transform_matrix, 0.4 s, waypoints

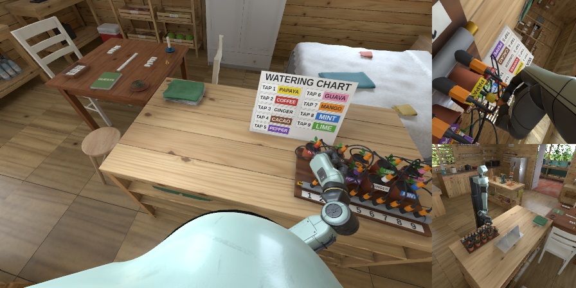R 558 -333 971, 74 -66 -15, 67 75 0, 0, tips 23 41 128, 26 67 131, 8 54 76, -14 51 67. Base. Camera 102 18 1522, 59 15 -79, 25 -97 0
matrix: -0.114 0.666 0.737 0.558 0.104 0.746 -0.658 -0.333 -0.988 0.001 -0.155 0.971; gripper: 0.000; thumb: 0.023 0.041 0.128; index: 0.026 0.067 0.131; middle: 0.008 0.054 0.076; ring: -0.014 0.051 0.067
base: 0.000 0.000 0.000

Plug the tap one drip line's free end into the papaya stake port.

matrix: -0.121 0.663 0.739 0.558 0.105 0.749 -0.655 -0.335 -0.987 -0.001 -0.160 0.967; gripper: 0.001; thumb: 0.024 0.055 0.123; index: 0.027 0.055 0.124; middle: 0.008 0.054 0.075
base: 0.000 0.000 0.001
